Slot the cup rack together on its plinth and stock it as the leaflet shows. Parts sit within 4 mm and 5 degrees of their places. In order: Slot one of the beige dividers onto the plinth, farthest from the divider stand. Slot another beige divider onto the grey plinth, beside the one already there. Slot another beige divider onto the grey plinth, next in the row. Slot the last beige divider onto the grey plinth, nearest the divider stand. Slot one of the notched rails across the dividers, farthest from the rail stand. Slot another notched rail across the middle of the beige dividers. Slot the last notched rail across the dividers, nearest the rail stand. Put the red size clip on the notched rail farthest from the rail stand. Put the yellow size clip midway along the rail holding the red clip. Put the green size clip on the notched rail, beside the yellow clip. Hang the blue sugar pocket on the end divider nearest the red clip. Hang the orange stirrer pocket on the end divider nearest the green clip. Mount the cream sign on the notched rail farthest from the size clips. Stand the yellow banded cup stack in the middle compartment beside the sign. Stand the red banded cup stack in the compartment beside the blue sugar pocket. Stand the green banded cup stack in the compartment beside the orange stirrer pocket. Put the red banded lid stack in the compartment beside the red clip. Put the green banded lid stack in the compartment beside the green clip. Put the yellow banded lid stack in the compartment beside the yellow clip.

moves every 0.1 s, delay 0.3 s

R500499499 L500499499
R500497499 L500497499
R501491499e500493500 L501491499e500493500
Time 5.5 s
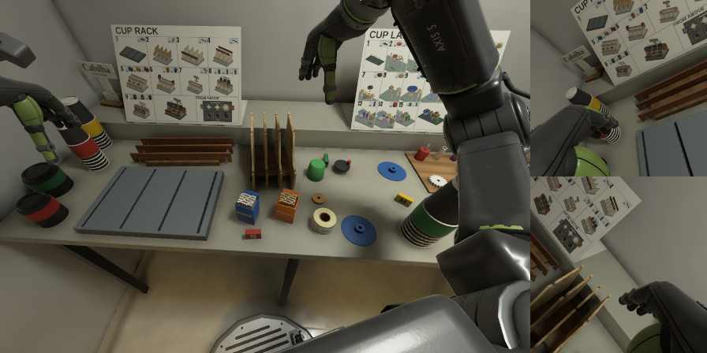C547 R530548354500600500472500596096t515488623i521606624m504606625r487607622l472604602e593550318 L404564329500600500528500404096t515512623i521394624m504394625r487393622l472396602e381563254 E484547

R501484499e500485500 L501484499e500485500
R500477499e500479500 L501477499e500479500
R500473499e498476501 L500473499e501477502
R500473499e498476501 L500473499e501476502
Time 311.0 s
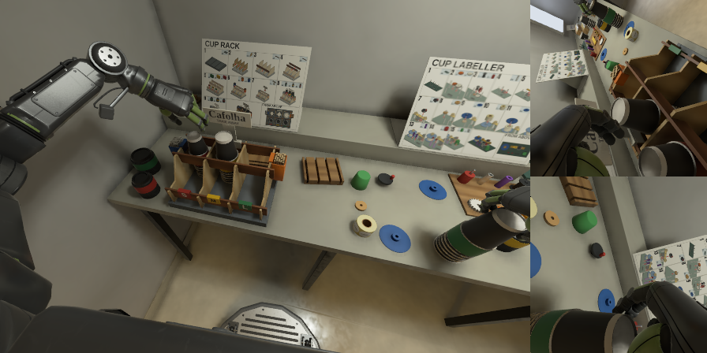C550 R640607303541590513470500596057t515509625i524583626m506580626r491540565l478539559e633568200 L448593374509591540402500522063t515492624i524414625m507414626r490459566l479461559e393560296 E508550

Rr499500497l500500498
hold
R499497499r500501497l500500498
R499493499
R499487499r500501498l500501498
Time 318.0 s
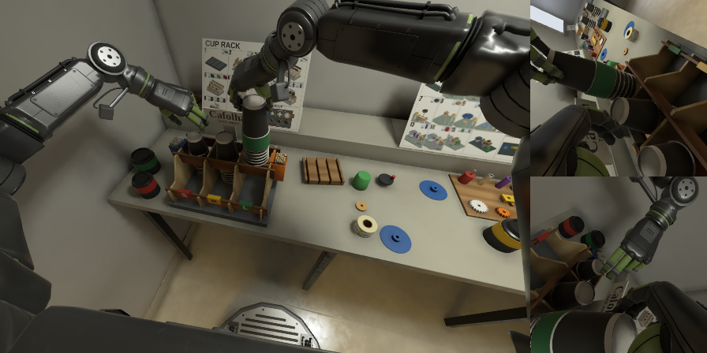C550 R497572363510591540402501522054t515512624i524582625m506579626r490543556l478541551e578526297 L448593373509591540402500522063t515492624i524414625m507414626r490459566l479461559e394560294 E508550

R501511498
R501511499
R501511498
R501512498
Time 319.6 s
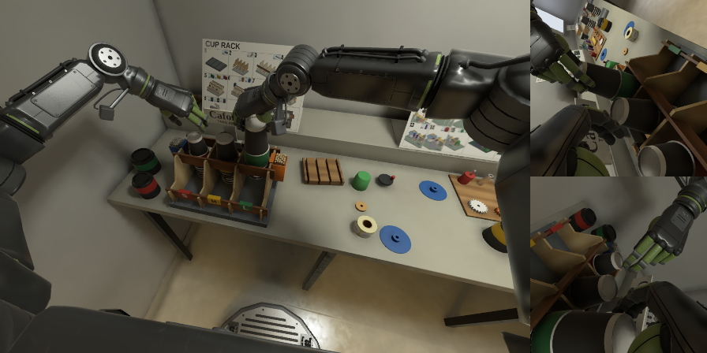C550 R497588363510591541402501522054t515512624i524582625m506579626r490543556l478541551e579533299 L448594373509591540402500522063t515492624i524414625m507414626r490459566l479461559e394560294 E508550

R501514498
R501512499501500500500
R501508499
R501505498e497501501
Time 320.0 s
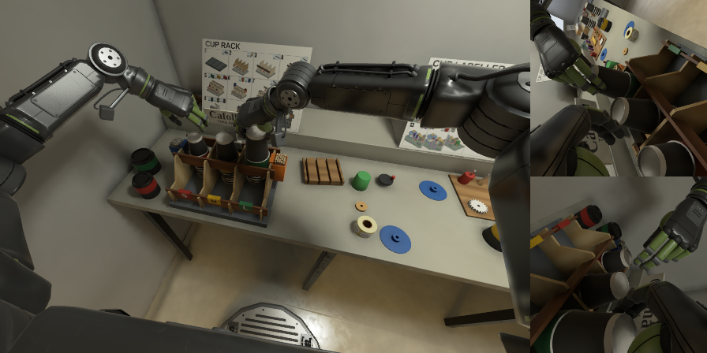C550 R497595363510591540402501522054t515512624i523582625m506579626r490543556l478541551e580536300 L448593373509591540402500522063t515492624i524414625m507414626r490459566l479461559e394560294 E508550

R500504498
R500504498
R501503499t500522496m501489497
R502502499
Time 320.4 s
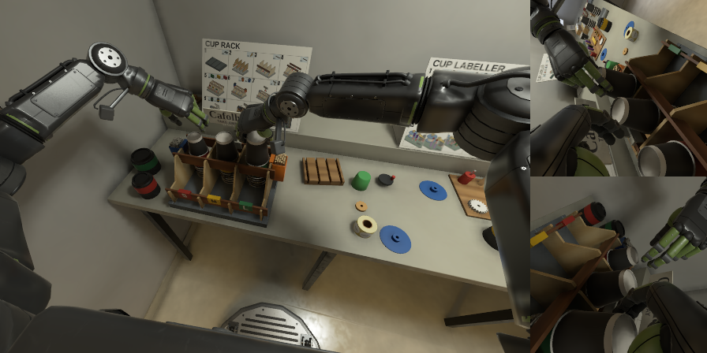C550 R497599363510591541402501522054t515512624i523582625m506579626r490543556l478541551e579538300 L448593373509591540402500522063t515492624i524414625m507414626r490459566l479461559e394560294 E508550

R502501499
hold
hold
hold
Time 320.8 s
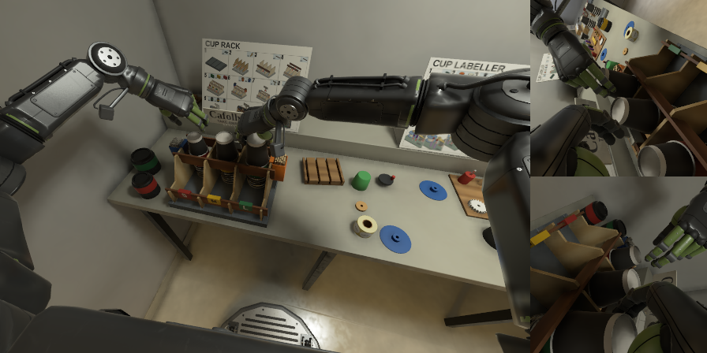C550 R497601363510591541402501522054t515512624i523581625m506579625r490543556l478541551e579538301 L448593373509591540402500522063t515492624i524414625m507414626r490459566l479461559e394560294 E508550

R500499499499500500500
hold
R500499498499500500500
R500499498499500500500
R500500498499500500500
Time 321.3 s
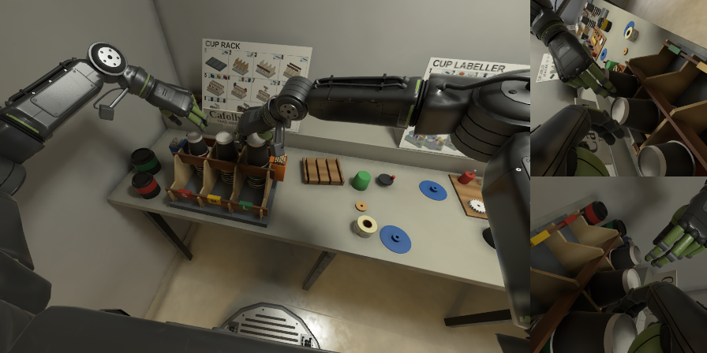C550 R497601363510591540402501522054t515512624i523581626m506579625r490543556l478541551e579539301 L448593373509591540402500522063t515492624i524414625m507414626r490459566l479461559e394560294 E508550

R500501498
hold
hold
hold
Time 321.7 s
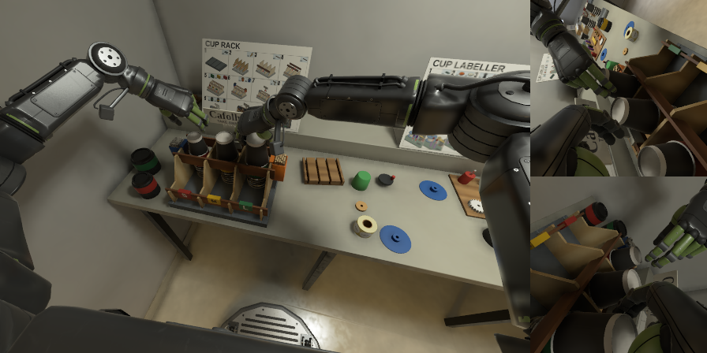C550 R497601363510591539402501522054t514511624i523581626m506579625r490543556l478541551e579539301 L448593373509591540402500522063t515492624i524414625m507414626r490459566l479461559e394560294 E508550

R501499498
R501497498
R501496497
R501496497
R501496497
hold
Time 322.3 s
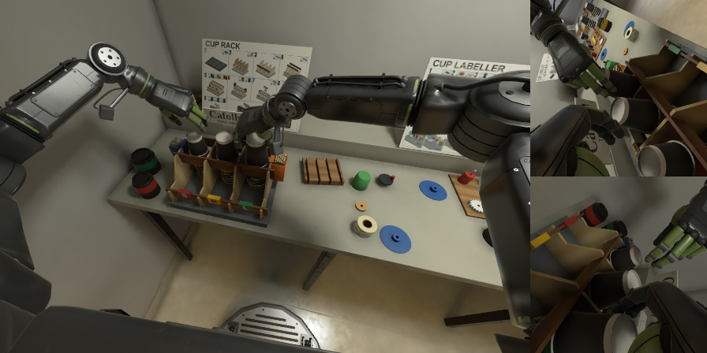C550 R496601363510592539402501522054t514511624i523581626m507579625r490543556l478541551e578539301 L448593373509591540402500522063t515492624i524414625m507414626r490459566l479461559e394560294 E508550

hold
R501498499
hold
Rt503523497i499489499m500489498
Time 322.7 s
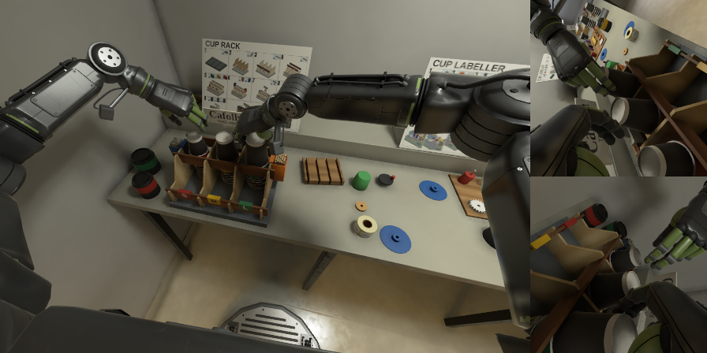C550 R497600362510592539402501522054t514511624i523581626m507579625r490543556l478541551e579538301 L448593373509591540402500522063t515492624i524414625m507414626r490459566l479461559e394560294 E508550

R501498499500500501500
R501498500499500501500
R502499500499500501500
R502500500499500501500
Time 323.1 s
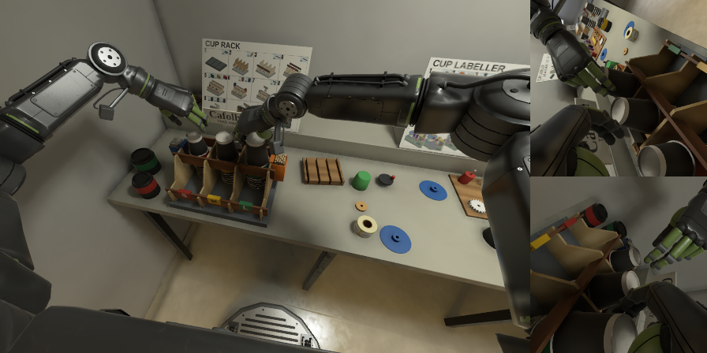C550 R497600362510592539402501522054t515511624i523581626m507579625r490543556l478541551e579538301 L448593373509591540402500522063t515492624i524414625m507414626r490459566l479461559e394560294 E508550

R501500500
R501500500
R501500499
hold
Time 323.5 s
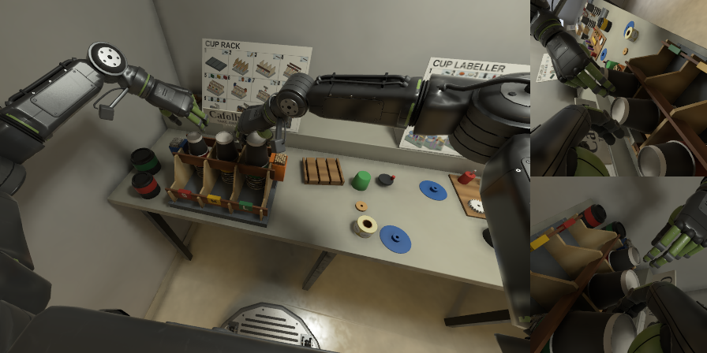C550 R497600363508592538402500522054t516512624i523581626m507579626r490543556l478541551e579540301 L448593373509591540402500522063t515492624i524414625m507414626r490459566l479461559e394560294 E508550

hold
Rt500523497
hold
R501498499
R501497499
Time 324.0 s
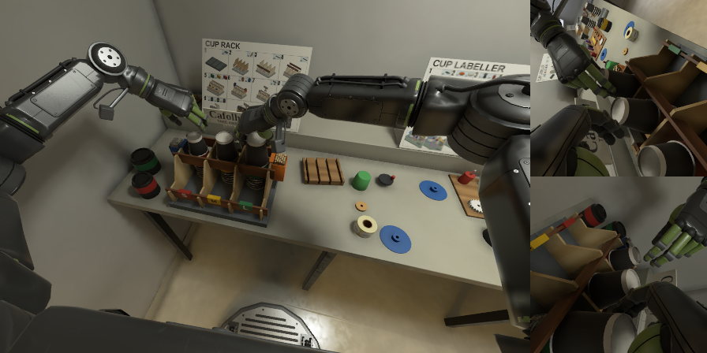C550 R497601363508592538402500522054t516512624i523581626m507579626r490543556l478541551e579540301 L448593373509591540402500522063t515492624i524414625m507414626r490459566l479461559e394560294 E508550

R501497499
hold
R501499500
hold
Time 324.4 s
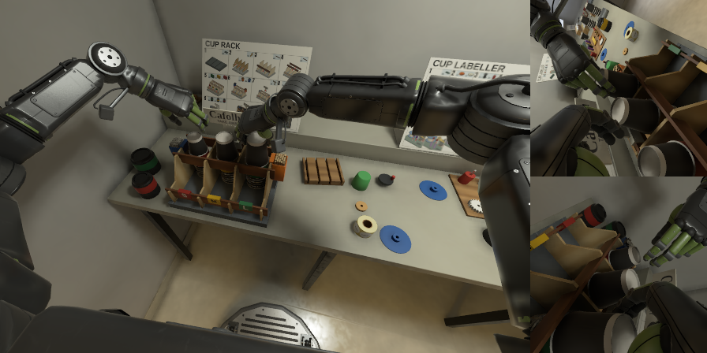C550 R497600363508592538402500522054t515512624i523581626m507579626r490543556l478541551e579540301 L448593373509591540402500522063t515492624i524414625m507414626r490459566l479461559e394560294 E508550

R501500498
R501499498
hold
hold
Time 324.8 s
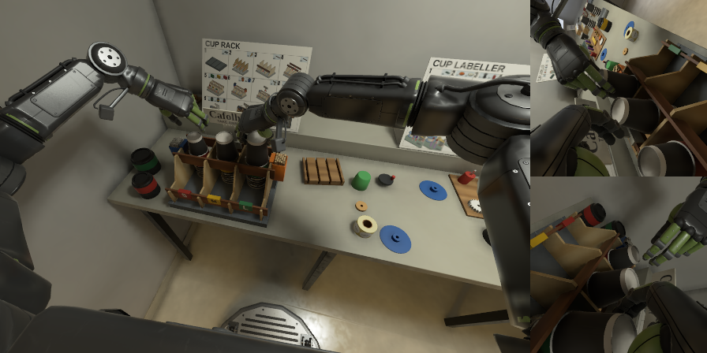C550 R497600364508592538402500522054t515512624i523581626m507579626r490543556l478541551e579540301 L448593373509591540402500522063t515492624i524414625m507414626r490459566l479461559e394560294 E508550

Rt501517498i500492499m500492498
Rt500506500i500497500m500497500
Rt500499500i500501500m500501500
R501499498t500497500i499503500m500503500
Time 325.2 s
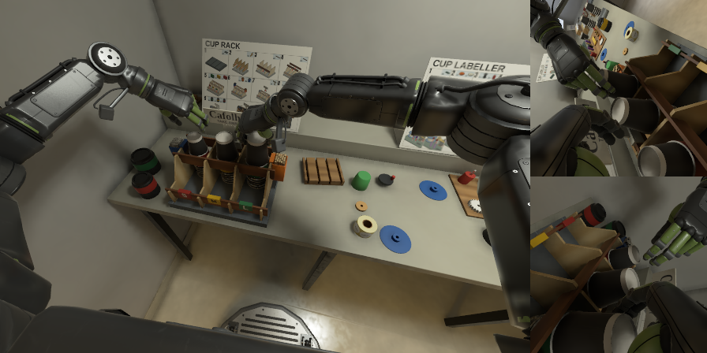C550 R497600363508592538402500522054t515512624i523581626m507579626r490543556l478541551e579540301 L448593373509591540402500522063t515492624i524414625m507414626r490459566l479461559e394560294 E508550

Rt500496500i499505500m500505500
Rt500490500i500512500m500514500r500498504l500500503
Rt500492500i500508500m500510500r500499503l500499503
R501499499t500496500i500504500r500498507l501498506
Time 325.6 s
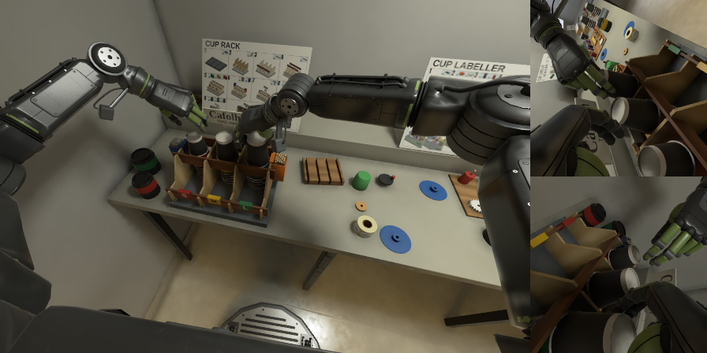C550 R497600363508592538402500522058t515509625i524583626m507581626r490543556l478541551e579540301 L448593373509591540402500522063t515492624i524414625m507414626r490459566l479461559e394560294 E508550

Rr500500504
Rr500500504l500500503
Rr500500502l500500502
Rr500500502l500500502
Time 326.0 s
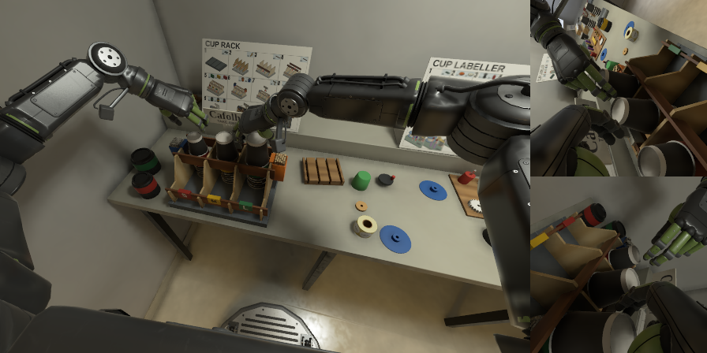C550 R497600363508592538402500522076t515501625i523593626m507592626r490541560l478540555e579540301 L448593373509591540402500522063t515492624i524414625m507414626r490459566l479461559e394560294 E508550

hold
Rr500500501
R501496498r500499501
R501492498
R501486499r500499501
R500483498
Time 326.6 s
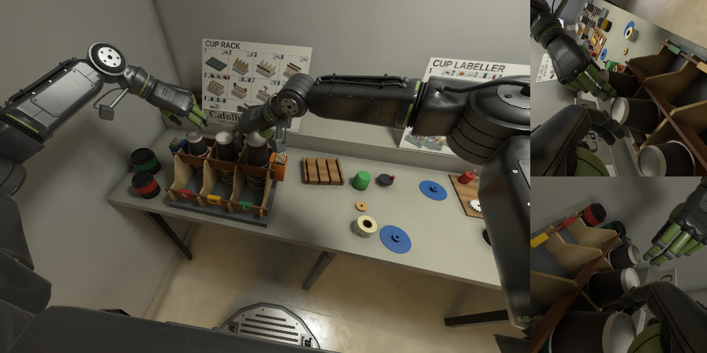C550 R497601363508592538402500522076t515502625i523592626m507592626r490541565l478539559e579540301 L448593373509591540402500522063t515492624i524414625m507414626r490459566l479461559e394560294 E508550

R501480497e499489498
R501478495
R501477493
R500478493
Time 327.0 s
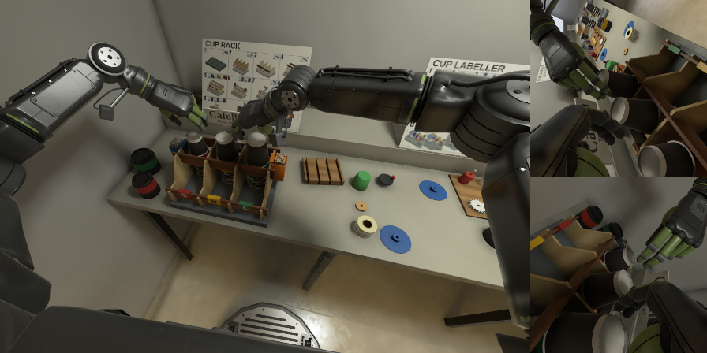C550 R497596363508592538402500522076t515502625i523592626m507592626r490540566l478539559e579538301 L448593373509591540402500522063t515492624i524414625m507414626r490459566l479461559e394560294 E508550

R499483494
R500490495
R500495497
hold
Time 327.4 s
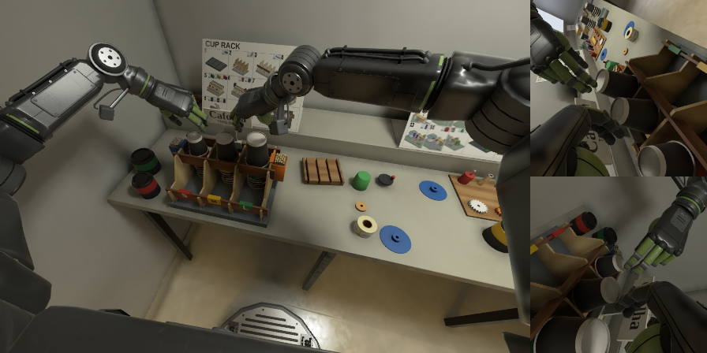C550 R497587361508592538402500522076t515502625i523592626m507592626r490540566l478539559e580533299 L448593373509591540402500522063t515492624i524414625m507414626r490459566l479461559e394560294 E508550

hold
hold
R503497496 L500498498500499500500t500511500i500489500m500489500
R505495493500502501500 L500497498500498500500
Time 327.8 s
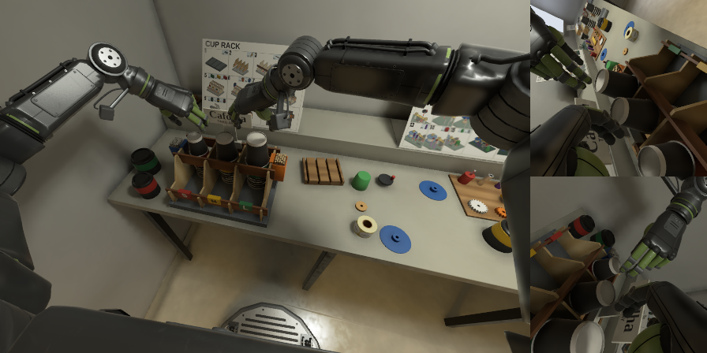C550 R497584361508592538402500522076t515502625i523592626m507592626r490540566l478539559e580532299 L448593373509591540402500522063t515492624i524414625m507414626r490459566l479461559e394560295 E508550

R509492488500503501500 L499495497499496500500
R512489484499504501500 L498494495498493499500
R517485479499507501500e515481487 L497492494498490499500
R523484476499509501500 L496491493498488499500
R532487476498512501500 L496489491497487499500
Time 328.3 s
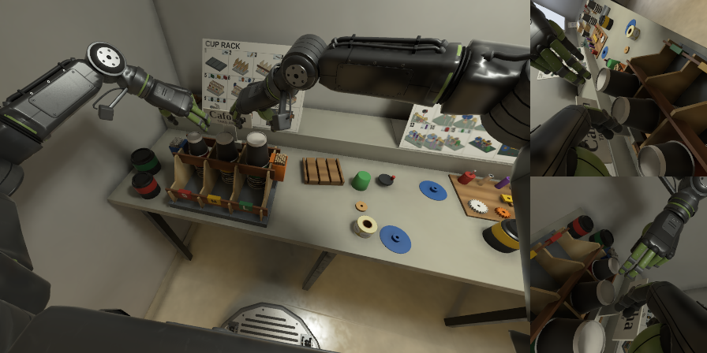C550 R498583358508592537403499524076t515502625i523592626m507592626r490540566l478539559e583530297 L447593373508591540402500519083t515502625i524404625m507404626r490459566l479461559e393560294 E508550

R539492479497514502500 L495488491496486498500
R543495482497515502500e529490476 L495489492497485498500
R544497484498516502500 L494491493497484499500
R545498484498516502500 L492493493496484499500
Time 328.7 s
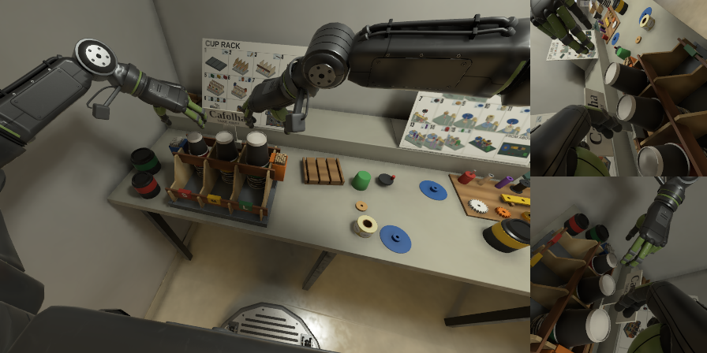C550 R508577349511593535407498537076t515502625i523592626m507592626r490540566l478539559e592522290 L445589370503593537400502502085t515503624i524403625m507403626r490459566l479461559e390559290 E508550

R545498484497516502500 L491495493496485498500
R545498483497516502500e528499473 L489499493496485498500
R545499482497515502500 L489500493496485498500
R546499483498515502500 L488500493496485498500
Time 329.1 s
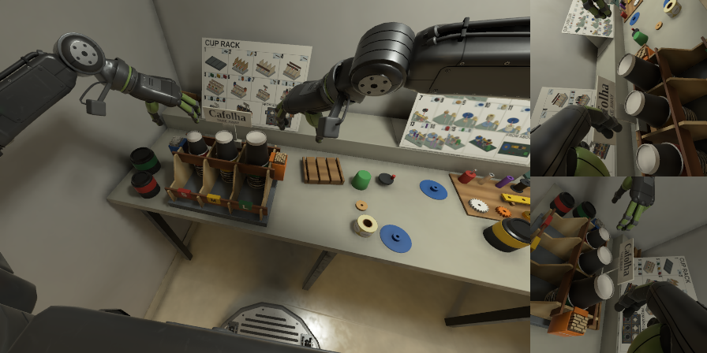C550 R527575342515595528418496557076t515502625i523592626m507592626r490540566l478539559e606518280 L442585367497595532402504479085t515503624i524403625m507403626r490459566l479461559e386557286 E508550

R547499484498516502500e525507469 L488500494496485497500
R547498484497516502500 L488499494496485497500
R546497484497516502500 L488500494496485498500
R545498484497516502500 L489500494497485498500
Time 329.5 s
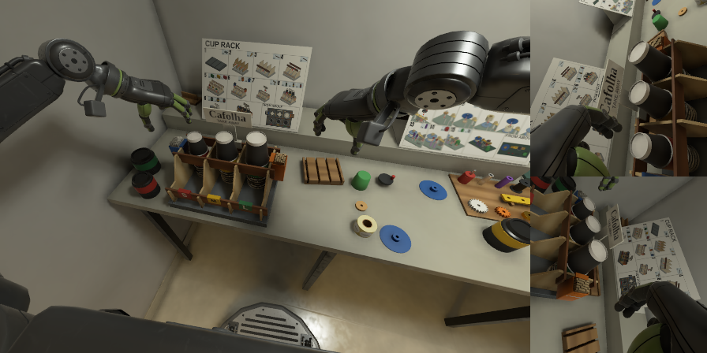C550 R546576336518596521434496575076t515502625i523592626m507592626r490540566l478539559e619521267 L437586365494597525410505457085t515503624i524403625m507403626r490459566l479461559e383556280 E508550

R545500484498516502500e517513469 L488500494497485498500
R546502486498516502500 L488500494496485498500
R545503488498515502500 L488500495496485498500
R546505489499515502500 L488501495496485498500
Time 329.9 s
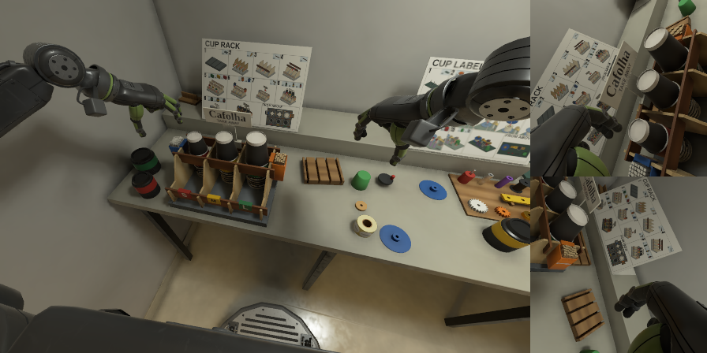C550 R563575330518597514451496587076t515502625i523592626m507592626r490540566l478539559e628526253 L432586363493598519420506440085t515503624i524403625m507403626r490459566l479461559e380555276 E508550

R546506489500516503500 L488501495496485498500
R546508489500516503500 L487501495496485498500
R546510491501516503500 L487502495496485497500
R546513491501515503500 L487504494497485497500
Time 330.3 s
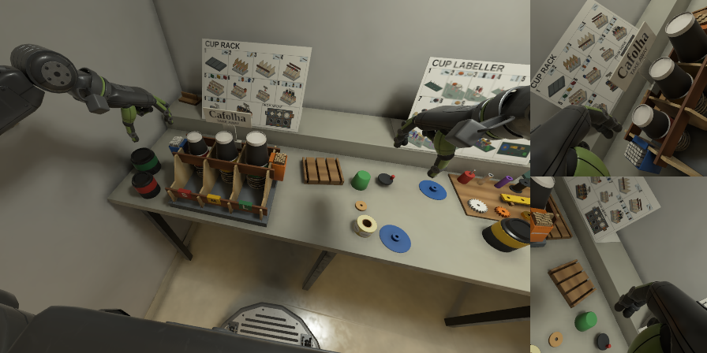C550 R585577324516598507475497597076t515502625i523592626m507592626r490540566l478539559e635534240 L426587360493599511438504421085t515503624i524403625m507403626r490459566l479461559e378555273 E508550

R545514491502515503500 L487507495498484497500
R544514492502515503500 L487510496500484497500
R544515493502515503500 L486513496501485497500
R545516494503516504500 L485515496501485496500
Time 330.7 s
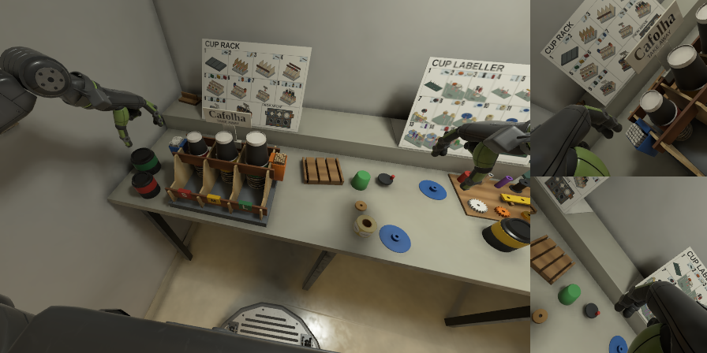C550 R605582320512599505498496600076t515502625i523592626m507592626r490540566l478539559e638546228 L420589358496600504458502409085t515503624i524403625m507403626r490459566l479461559e377555269 E508550

R545517495503516504500 L485516496501485496500
R544517495503515503500 L486517496501485496500
R544516494502515503500 L487517497501485496500
R544516494502515503500 L487518498501485497500
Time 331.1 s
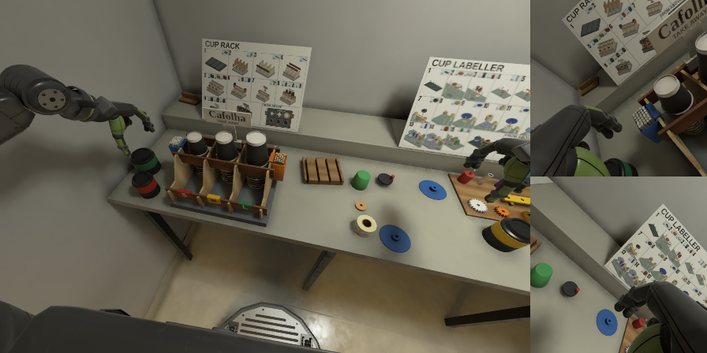C550 R624589318508600506522493597076t515502625i523592626m507592626r490540566l478539559e638554219 L415594357500600504480504402085t515503624i524403625m507403626r490459566l479461559e375555264 E508550

R545515494503515503500 L486518498502485497500
R544515494503515503500e499507495 L485518498502484496500
R543514494503515504500 L485518497502484496500e499500494
R543515493503515504500 L487516497501486497500
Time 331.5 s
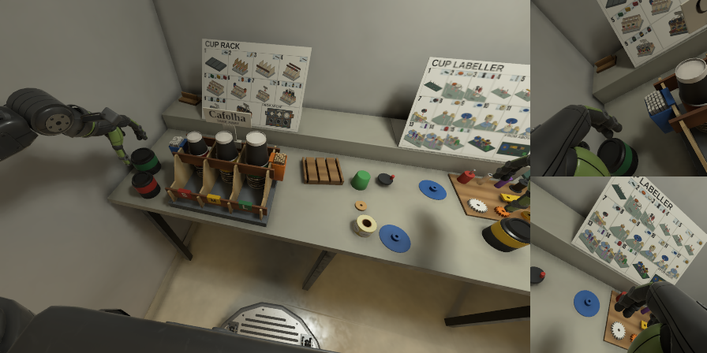C550 R643596316504600508543491590076t515502625i523592626m507592626r490540566l478539559e638558214 L409602356505600506503505400085t515503624i524403625m507403626r490459566l479461559e374555260 E508550

R544515494503515503500 L489513498501488497500
R541516493502514503500 L491512498501490497500
R537512494502513502500 L492508498501492498500
R529509495502511502500 L495505499500494499500
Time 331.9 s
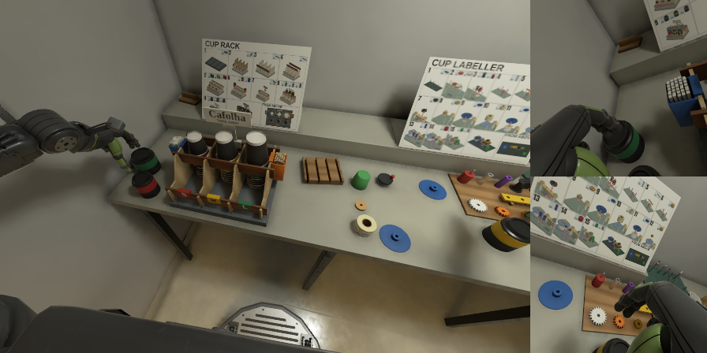C550 R662602314500599512563491577076t515502625i523592626m507592626r490540566l478539559e638559213 L403610356508599510525507404085t515503624i524403625m507403626r490459566l479461559e373555258 E508550

R522507496502508502500 L497503499
R515505497501505501500 L498501499500499500500
R509502498500503500500
R504500499
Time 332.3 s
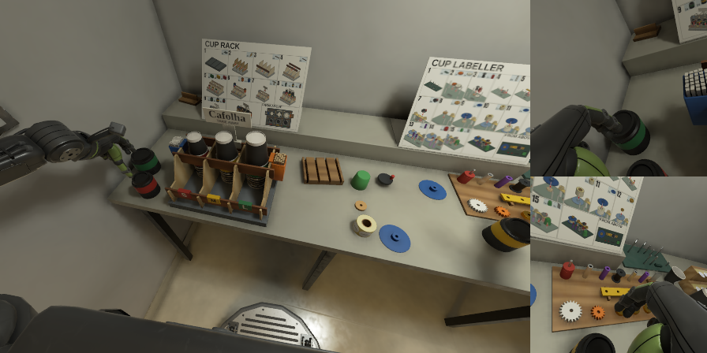C550 R677609312498599515576492564076t515502625i523592626m507592626r490540566l478539559e638557216 L400614355510599512537507408085t515503624i524403625m507403626r490459566l479461559e373555257 E508550

R501499499
hold
hold
hold
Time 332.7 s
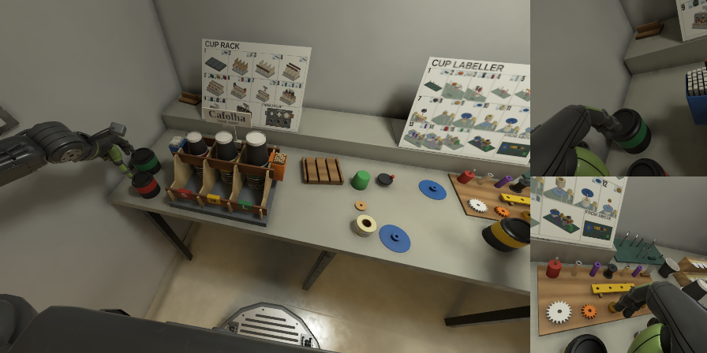C550 R682610311497599515580493560076t515502625i523592626m507592626r490540566l478539559e638556217 L400614355510599512538507408085t515503624i524403625m507403626r490459566l479461559e373555257 E508550

hold
R498499501 L499500499
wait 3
Lt500501500i499499500m500501500
Lt500502500i497497500m499514498
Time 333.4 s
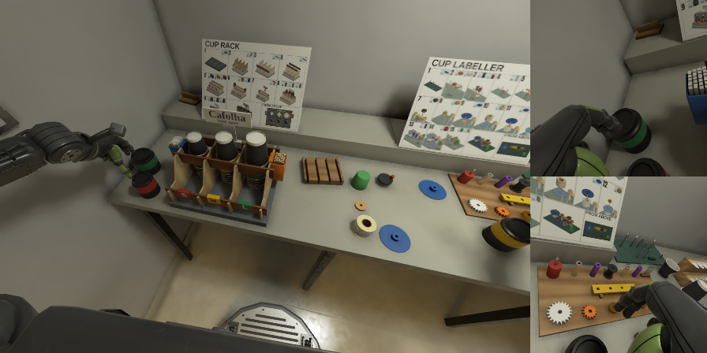C550 R682610311497599515580493560076t515502625i523592626m507592626r490540566l478539559e638556217 L400614355510599512538507408085t515503624i524403625m507403626r490459566l479461559e373555257 E508550

Lt500505499i494494499m498540482
Lt500507499i493493499m499547463
Lt500507499i494495499m501535453
hold
Lm501504485
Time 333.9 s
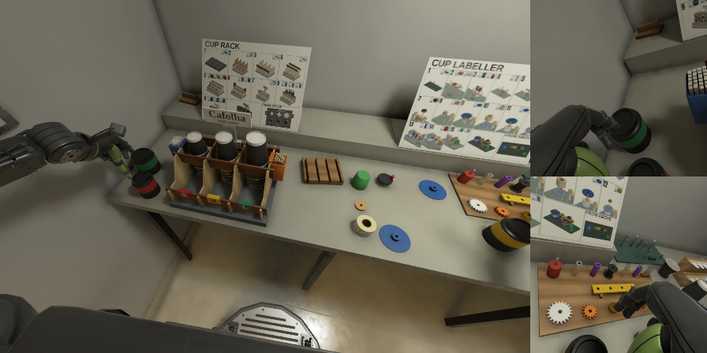C550 R682610311497599515580493560076t515502625i523592626m507592626r490540566l478539559e638556217 L400614355510599512538507408076t515506624i520398625m505432616r490459566l479461559e373555257 E508550

Li500499500m500501496
hold
L500501499t500496501i500505501
L500503499i500504501
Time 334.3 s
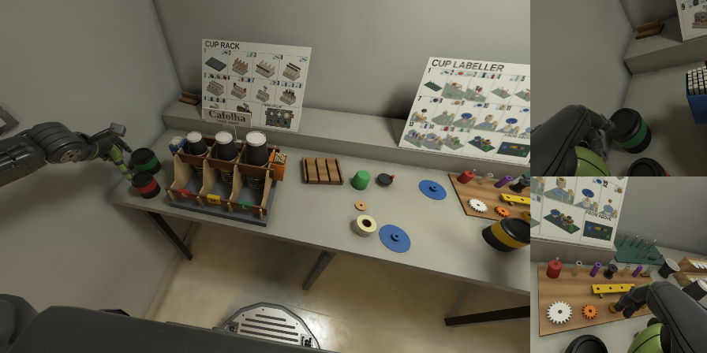C550 R682610311497599515580493560076t515502625i523592626m507592626r490540566l478539559e638556217 L400614355510599512538507408071t515512623i515396624m506456575r490459566l479461559e373555257 E508550

L499508499t500493501i500506501
L499514500t500494501i500505501
L499519501t500488502i500512502m500500498r500500498l500500499
L499521501t500496501i500505501m500500499r500501500l499500500
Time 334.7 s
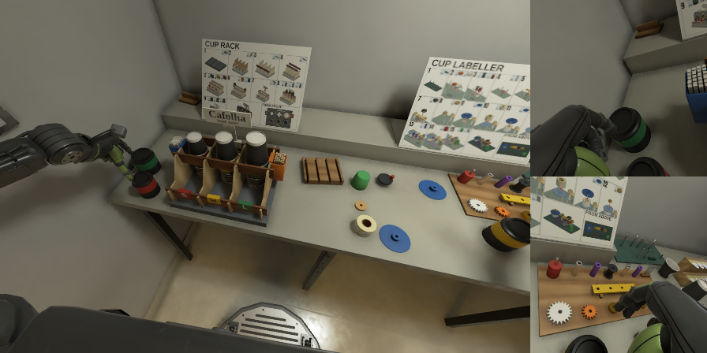C550 R682610311497599515580493560076t515502625i523592626m507592626r490540566l478539559e638556217 L400616355510599512538507408065t515508624i515399625m506457574r490459566l479461559e373555257 E508550

L499522500t500501499i500497499m500500501l500500501
L499520500501499500500t500505499i500494499m500500501l500500501
L499518500r500500501
L500515500
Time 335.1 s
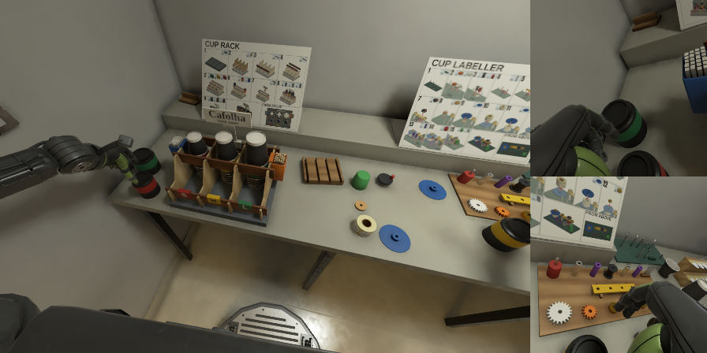C550 R682610311497599515580493560076t515502625i523592626m507592626r490540566l478539559e638556217 L399624355510599512538507408052t515500626i515408627m506457573r490460565l478461559e373557259 E508550

L500513500
L500513499
L500512499
L500508500
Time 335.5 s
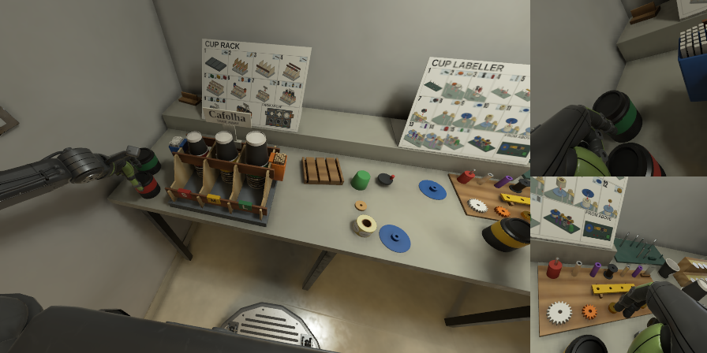C550 R682610311497599515580493560076t515502625i523592626m507592626r490540566l478539559e638556217 L399632355510599512539508408060t515504625i515403626m506457574r490460566l479461560e374559261 E508550

L500505499
L499502499
hold
hold
